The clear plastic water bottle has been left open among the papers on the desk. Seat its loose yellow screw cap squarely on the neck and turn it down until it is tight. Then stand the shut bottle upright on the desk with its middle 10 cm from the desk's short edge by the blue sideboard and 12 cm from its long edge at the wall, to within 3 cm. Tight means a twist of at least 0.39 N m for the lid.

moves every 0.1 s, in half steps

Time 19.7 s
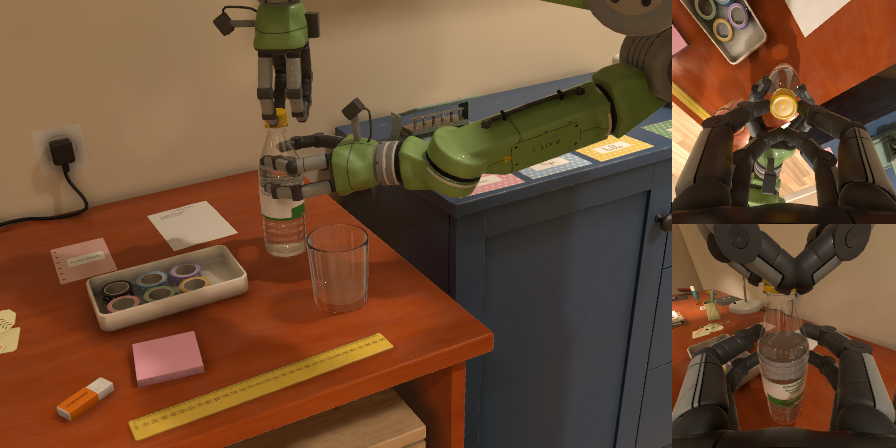C526 R474597508407510534534500594038t519472646i518526645m482533646r482465645e604564499 L479577507499600500517500599024t519519645i518479645m482495645r482504645e536519455

Ri501459480m502457480r502545482 L500502494500522498500
Ri502459480m502457480r502545482 L500500494500524500500e496506500
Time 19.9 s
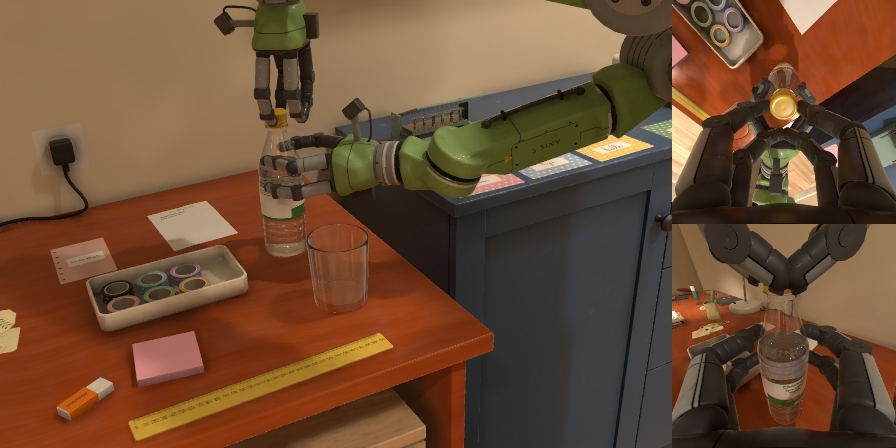C526 R474597508407510534534500594038t519472646i518526645m482533645r482465645e604564499 L479577507500600500527500596024t519519645i518479645m482495645r482504645e536518455

Ri502459480m502457480r502545482 L500500494500524500500
Ri502459480m502457480r502545482 L500502494500518500500
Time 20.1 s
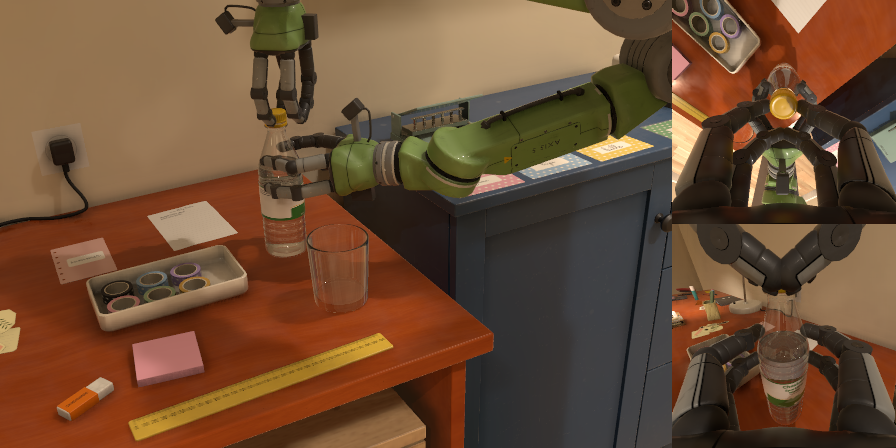C526 R474597508407510534535500594038t519472646i518526645m482533645r482465645e604564499 L479577506500600500535500594024t519519645i518479645m482495645r482504645e536519454

Ri502459480m502457480r502545482 L500500496
Ri502459480m502457481r502545482
